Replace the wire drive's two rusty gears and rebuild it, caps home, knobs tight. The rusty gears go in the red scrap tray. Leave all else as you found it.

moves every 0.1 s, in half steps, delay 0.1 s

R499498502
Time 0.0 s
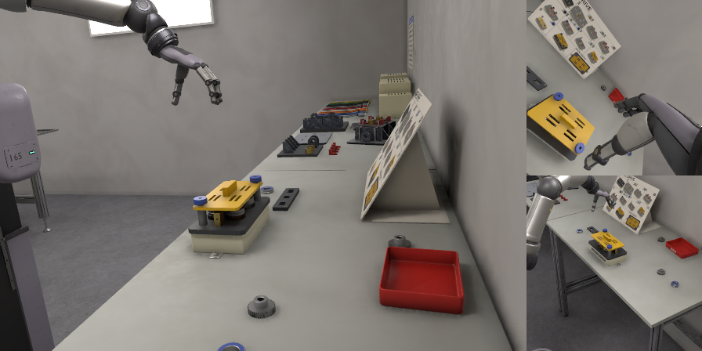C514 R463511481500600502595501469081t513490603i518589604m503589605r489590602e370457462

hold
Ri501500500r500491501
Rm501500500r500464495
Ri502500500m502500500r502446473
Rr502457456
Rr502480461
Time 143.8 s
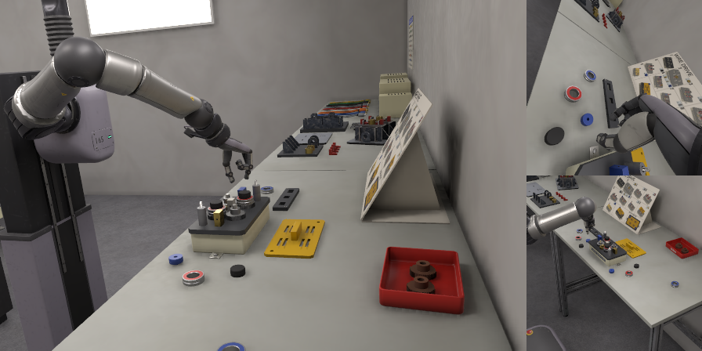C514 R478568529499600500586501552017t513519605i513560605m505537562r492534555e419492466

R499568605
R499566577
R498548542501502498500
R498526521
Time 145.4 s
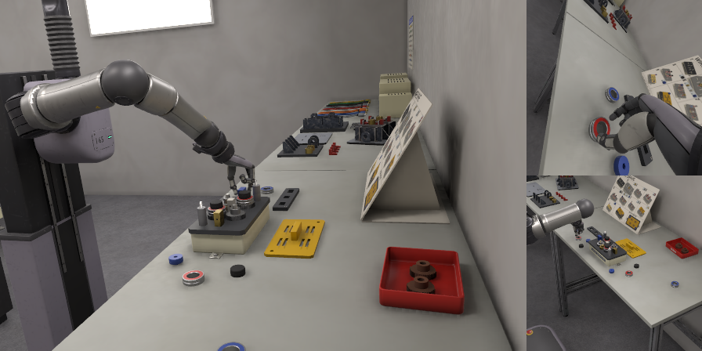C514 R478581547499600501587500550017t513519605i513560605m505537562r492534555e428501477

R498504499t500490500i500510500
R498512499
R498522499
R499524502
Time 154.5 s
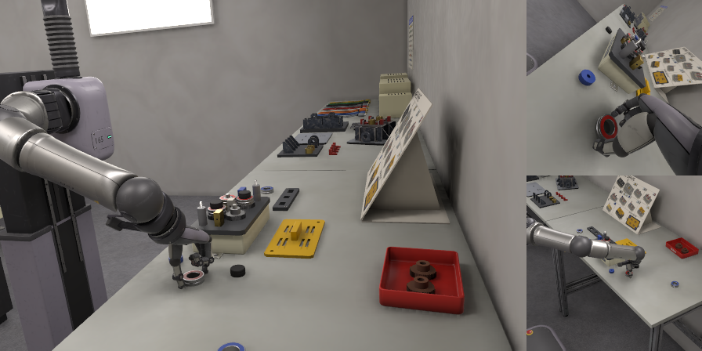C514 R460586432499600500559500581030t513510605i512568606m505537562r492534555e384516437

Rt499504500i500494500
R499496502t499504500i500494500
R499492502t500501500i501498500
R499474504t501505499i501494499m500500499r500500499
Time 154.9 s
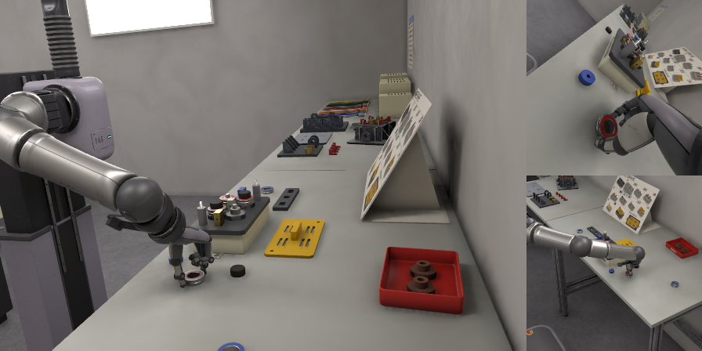C514 R460586432499600500559500581024t512514605i512563606m505537562r492534555e384516437

R501448513500496500500t501509498i501491498m500500497r500500497
R508424532500490500500
R519410554500484500500t501510498i501491498m500500497
R531410576500478500500t501510499m500500497r500500498
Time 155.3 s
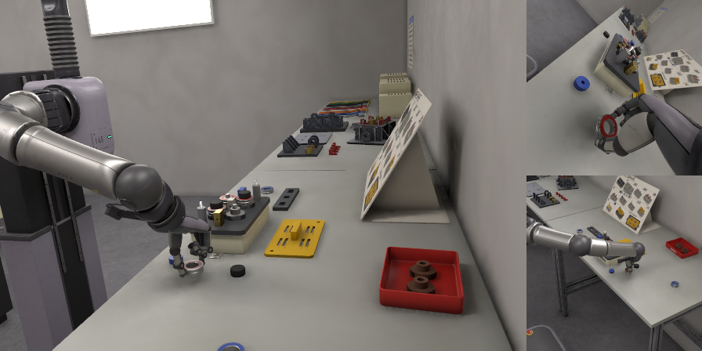C514 R460580433499600500557500582023t513514604i513562605m505537560r492534553e383513436

R538418593500476500500r500500498
R542430606500476500500m500500497r500500498
R544442614500476500500
R546454618500476500500m500500498r500500498
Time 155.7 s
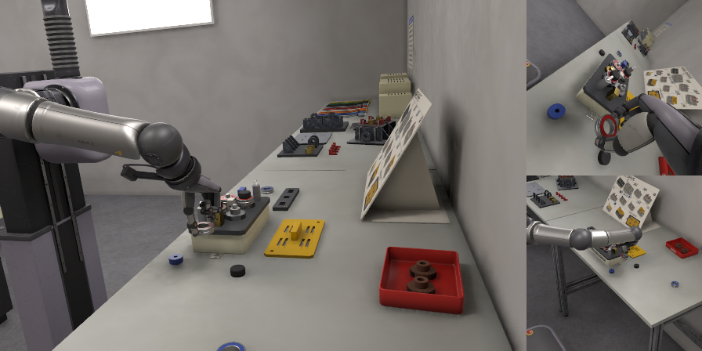C514 R466566447499600500546500589022t513515604i513562605m505537557r492534550e386508438

R548466622500476500500m500500498e561484527
R544484614500478500500
R537506595500480500500m500501498r500501499
R527524567500486500500
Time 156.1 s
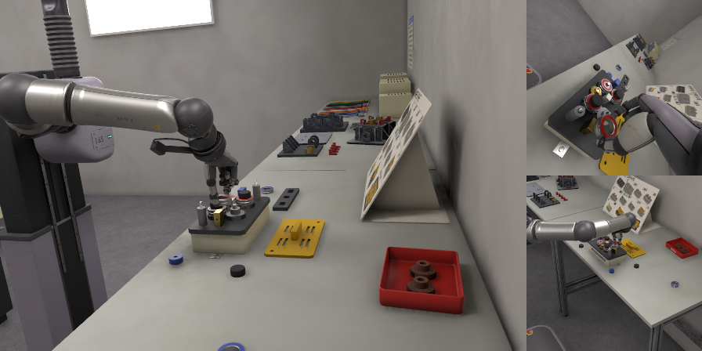C514 R474560467499600500534501594022t513515604i513562605m505537554r492534549e395504442

R517532536
R509528516
R501518506r500501499
hold
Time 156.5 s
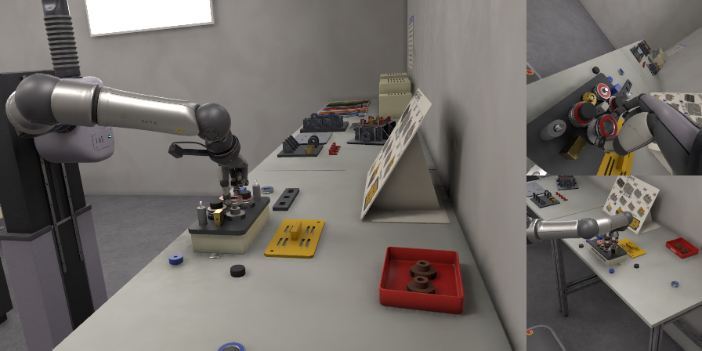C514 R478565475499600500528501596023t513515604i513562605m505538553r492535548e402506445

hold
R499498502
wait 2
R501498503
R502500501
R502510501
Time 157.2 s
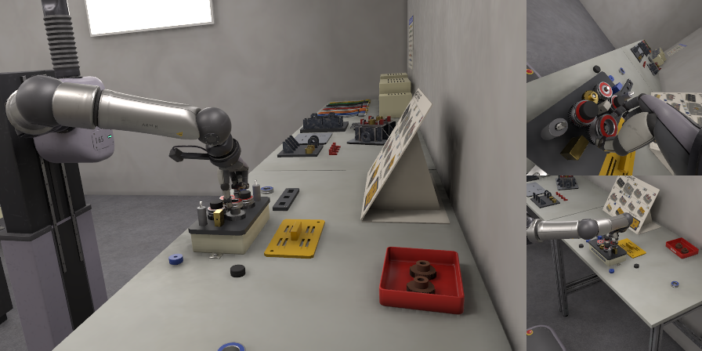C514 R478566475499600500528501596023t513515604i513562605m505538553r492536547e402506445

R502518501
R501522503
R501518503
R499512502
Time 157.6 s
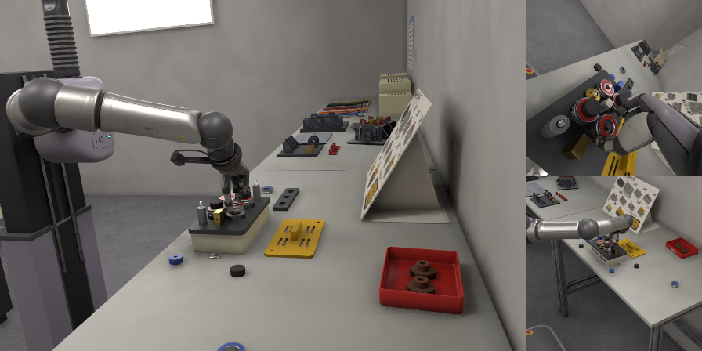C514 R478569475499600500528500596023t513515604i513562605m505538553r492536547e403507446

hold
hold
Rt502509499i500491499r499501500
hold
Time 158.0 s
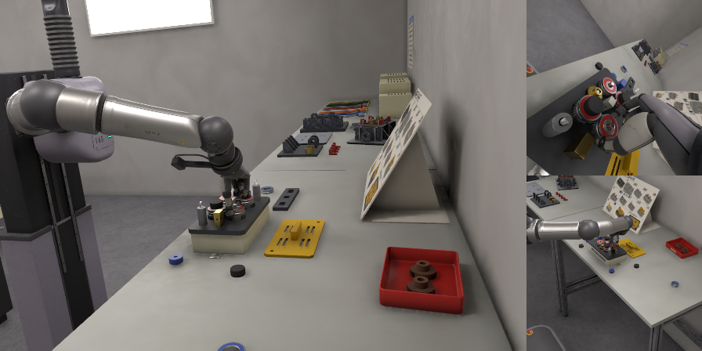C514 R478570475499600500528500596023t513515604i513562605m505538553r492536547e403508446

hold
R499500502t501505499i501495499
Rt499500500i501500500r501499500
R501502503t499498500i501502500
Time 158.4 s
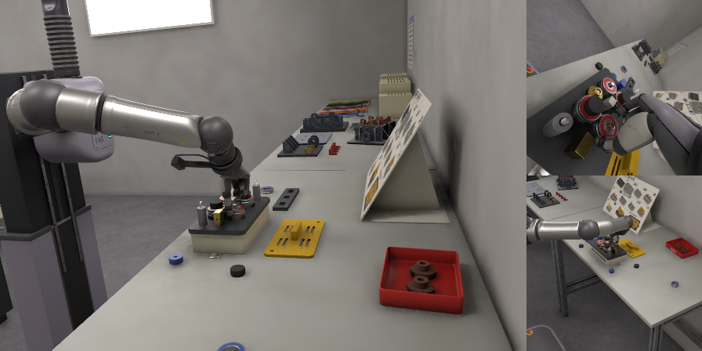C514 R478570475499600500528500596023t514514604i512562605m505538553r491536547e403508446

R501496503t499497500i500503500
R499470504t500496500i500504500
R498440513t500496500
R491424542t500498500i500503500m500499503r500499503
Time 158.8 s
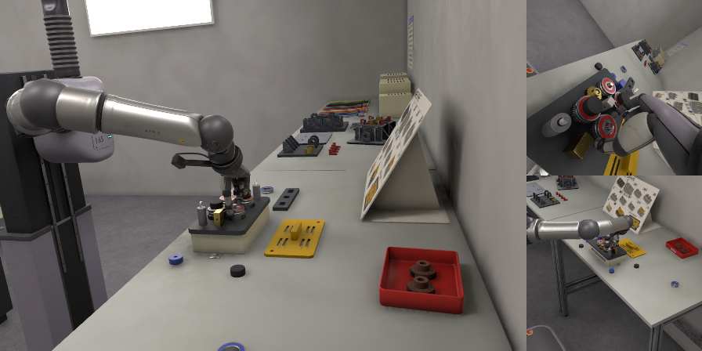C514 R478566475499600500528501596030t513510605i513567605m505538553r492535547e402506446

R483428575m500499506r500499504
R473454607500502500500m500499507r500500505e490470500
R468480626m500500505r500499505
R465506633m500500504r500499504
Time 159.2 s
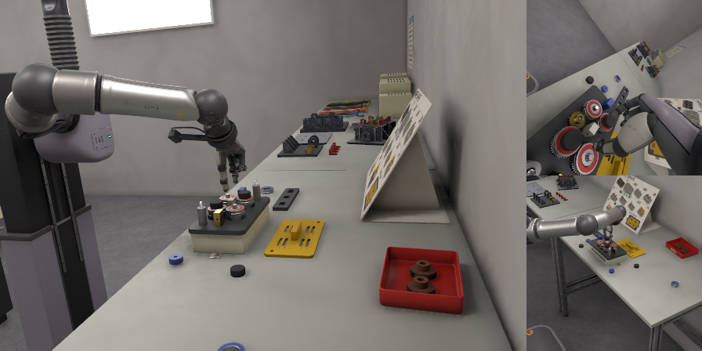C514 R475558487499600499529501596030t513509605i513568605m505536559r492535552e401501446

R467522635502502501500
R468540633
R470554630r500500501
R470570622500502500500
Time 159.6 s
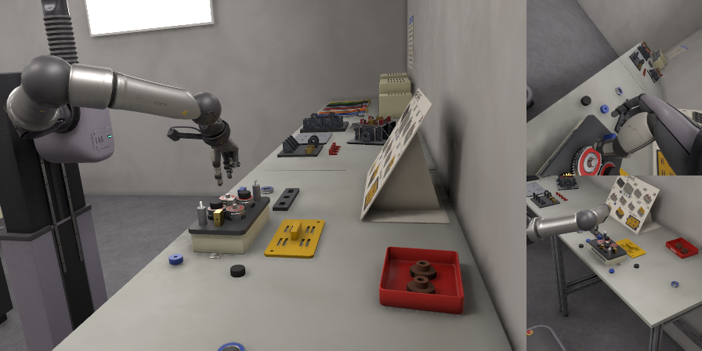C514 R470562509498600500530501596031t513509605i513568605m505536562r492534555e404498449

R470584608
R477590581501502498500
R485586555e540530530
R493558529
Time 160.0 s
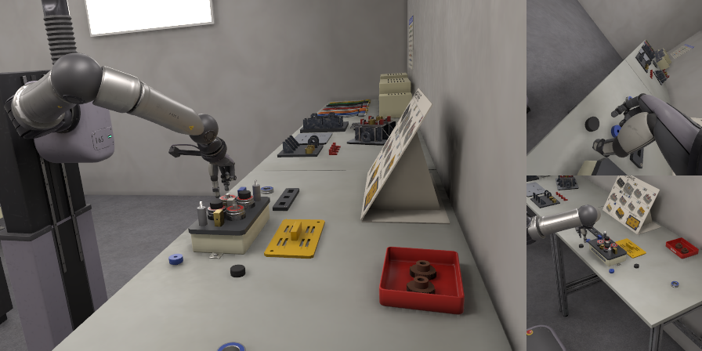C514 R466577526499600500531501595031t513509605i513568605m505536562r492534555e415499457

hold
hold
hold
R499500502
hold
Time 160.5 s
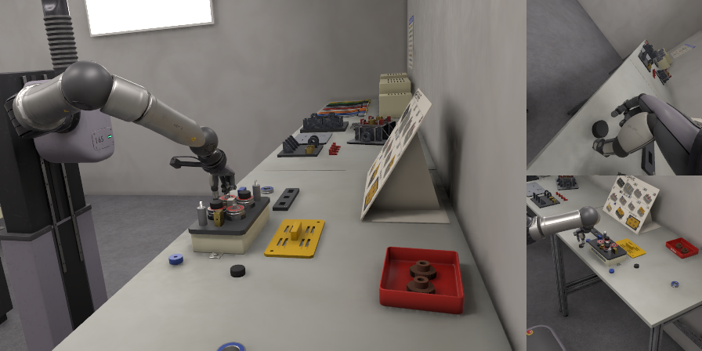C514 R465581528499600500531500595031t513509605i513568605m505536562r492534555e416501458

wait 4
Ri500501500m500500501
Rt499496501i501507501m499501510
Rt499488500i504514500m499512529
Rt500483499i505517499m499537540
Rt500485498i506513498m501549531
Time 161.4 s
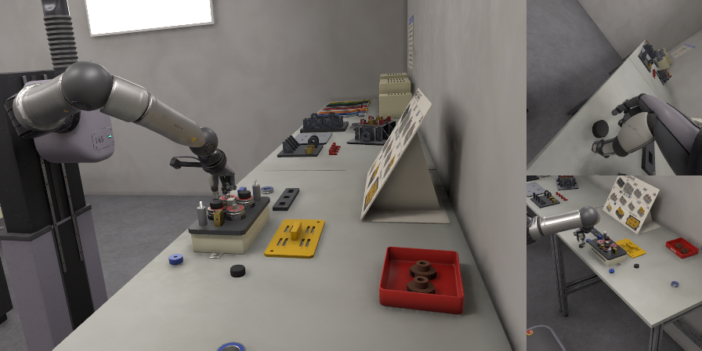C514 R465581528499600500531500595045t512502605i515579606m504541583r492534555e416501458

Rt500490498m501541513
Ri502503499m501523501
hold
Rm500503500
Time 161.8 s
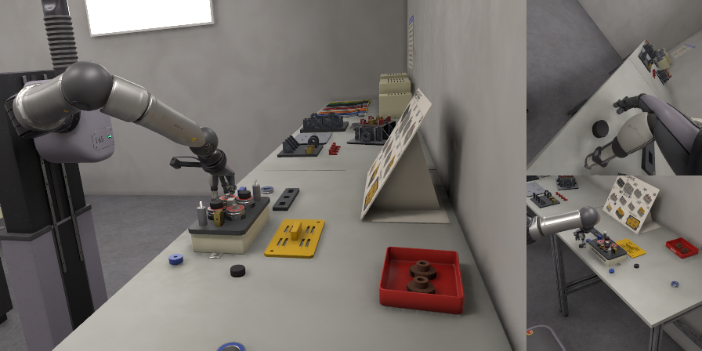C514 R465581528499600500531500595081t512490603i520589604m505588605r492534555e416501458

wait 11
R500500500t500502501i500499501m500499500
Rt500514501i500487501m500490500
R502504501t500517501i500485501m500487500
R501510503m500488500
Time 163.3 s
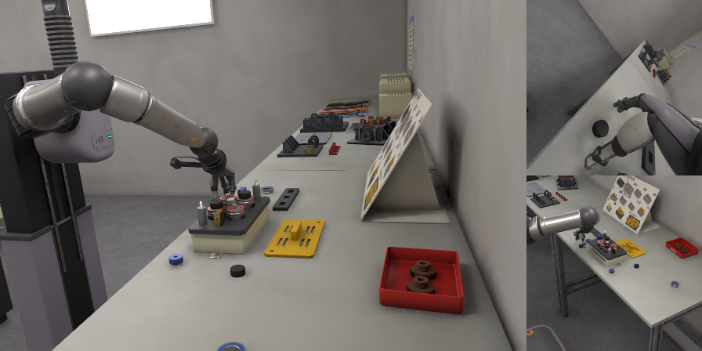C514 R466581527499600500531500595073t512497605i520581606m505584605r492534555e416501458

R501518503t500511500i500490500m500488500
R501522503i500490500m500488500
R501522503t500507500i500495500m500490500
Ri500496500m500495500
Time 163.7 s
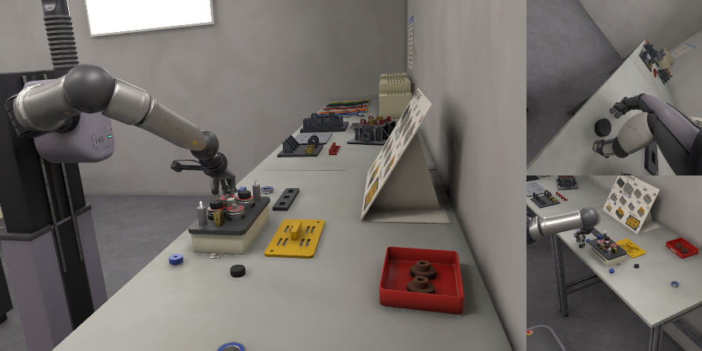C514 R466584527499600500531500595048t512510605i520569606m505571605r492534555e417503459

R501506503i500499500m500499500
Rt501507499i500496499m500498499r500500498
Rt500501500i500499500m500499500r499500500
Rt500505500i500497500m500496500r500500499
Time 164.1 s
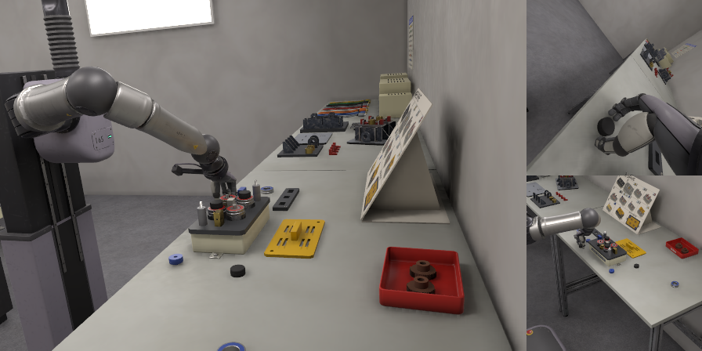C514 R466586528499600500531500595036t513516604i520565605m505565605r492534555e418504459

Rt500498501i500500501m500500501r500500501
Rt500504500i500495500m500496500
Rt500504500i500495500m500495500
Ri500494500
Rt500504500i500495500m500495500
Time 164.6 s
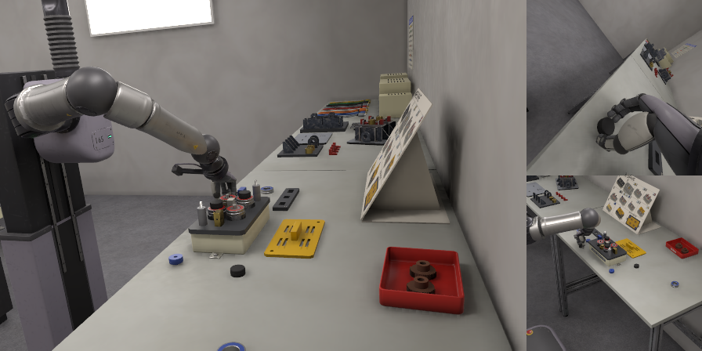C514 R466586528499600500531500595028t513519604i520560605m505560605r492534555e418504459

Rt500504500i500494500m500495500
Rt500499500i500499500m500495500
Rm500495500
Rt500504499i500496499m500499499
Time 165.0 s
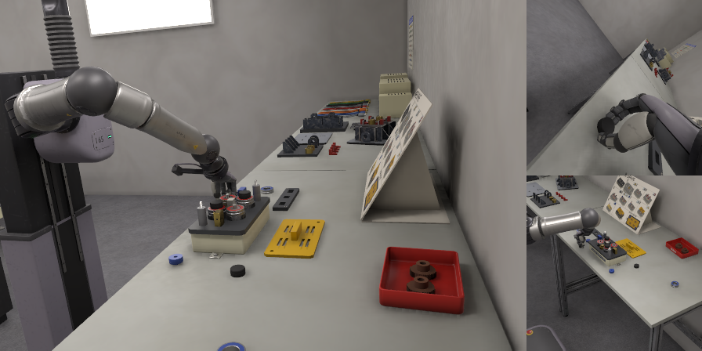C514 R466586528499600500531500595024t513519605i520557606m505555605r492534555e418504459

R499484502t501511498i500494499m500499499r500500499
R498458499t501513498i500494499m500498499r500500497
R500428486500498500500t501511498m500497499
R504408466500496500500i499493498
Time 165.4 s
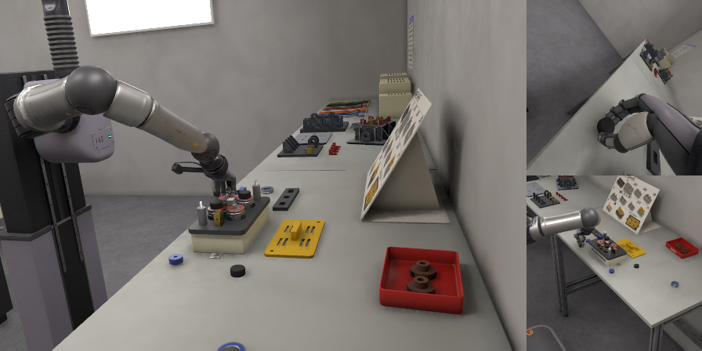C514 R466582527499600500531500595021t512522605i521556606m505555605r492534554e416501458

R508404445500492500500m500496498r500500498
R513408424500492500500t501510497i498492498m500495498r500500498
R518422409499490502500t502512497r500500498
R522438396499490502500t502514496i499492497r500500498
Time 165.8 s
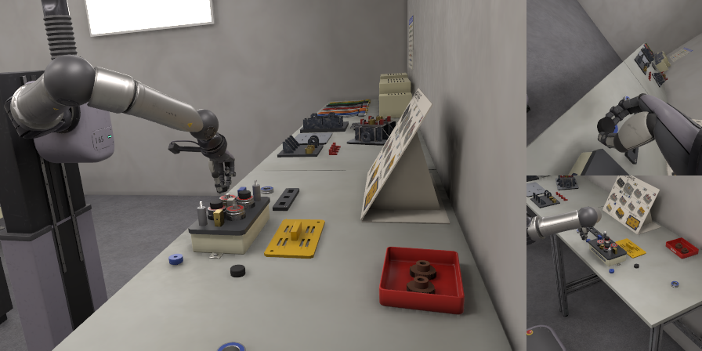C514 R468567518499600500527500596021t512522604i520556606m505554605r492534551e408498451

R523458395499490502500i499492498r500500498
R521476398500492500500r500501498e472524474
R515496416500494500500t502513497r500501498
R508514445500496500500
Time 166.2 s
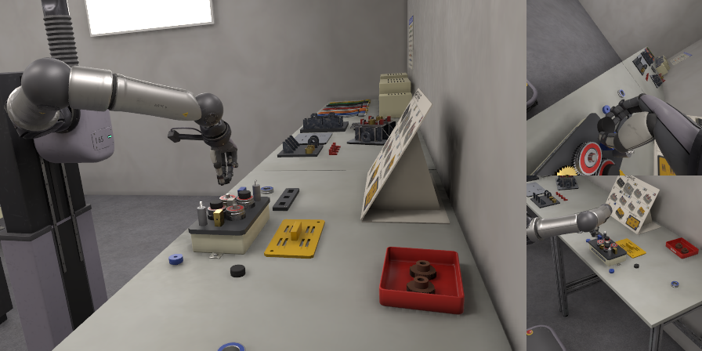C514 R471560502499600500522500597021t513522604i520556606m505555605r492534549e403499448

R503520473
R501516491i499491497m500495498r500501499
hold
hold
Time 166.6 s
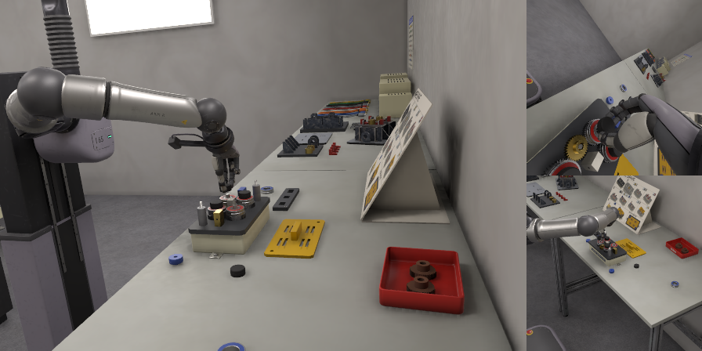C514 R472563495499600500521500598021t513522604i520556606m505554605r492535547e402503446

hold
hold
R502500501
R504500501
R504504501
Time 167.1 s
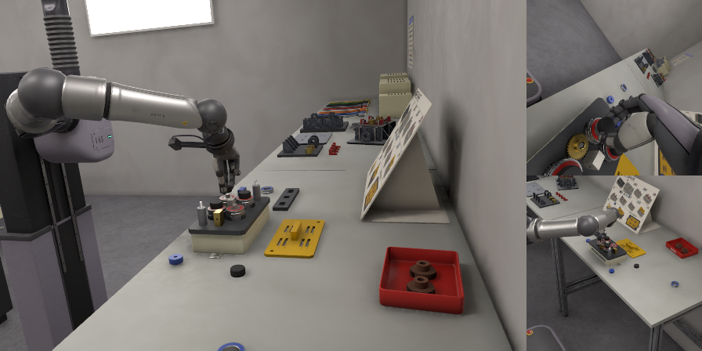C514 R472563495499600500521500598021t513522605i520556605m505554605r492536547e403503446

R503510502
R501514503
R499514502
R499512502
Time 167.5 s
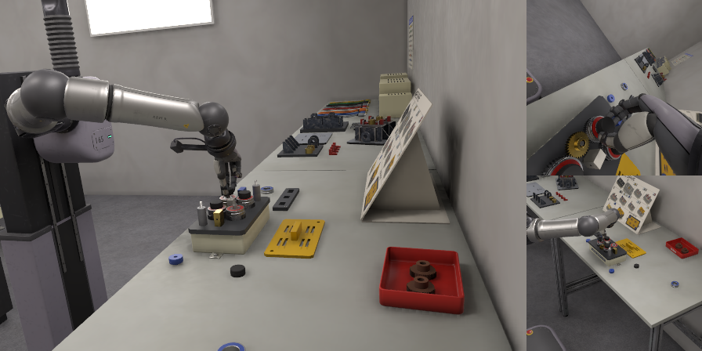C514 R473565495499600500521500598021t513522605i520556605m505554605r492536547e403504447

hold
hold
hold
Rt502511497i499493498m500497499
